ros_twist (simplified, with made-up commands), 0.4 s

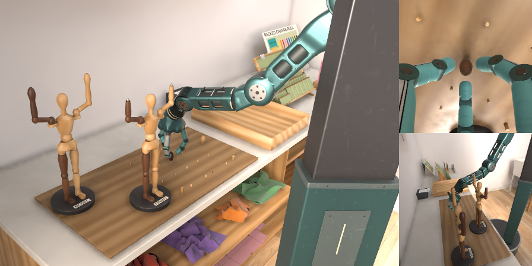R 349 430 51, 0 0 -100, -75 -66 0, 32, tips 0 -24 152, 21 12 153, -21 12 152. Base. Camera -921 451 785, 88 -9 -46, -7 -100 6

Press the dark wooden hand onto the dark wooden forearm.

twist: {linear: {x: -0.001, y: 0.000, z: -0.029}, angular: {x: 0.00, y: 0.00, z: 0.00}}
gripper: {position: 0.021}
thumb: {thumb_x: 0.000, thumb_y: 0.016, thumb_z: 0.001}
index: {index_x: -0.015, index_y: -0.010, index_z: 0.000}
middle: {middle_x: 0.010, middle_y: -0.006, middle_z: 0.000}
cmd_vel: {linear: {x: 0.000, y: 0.000}, angular: {z: 0.000}}
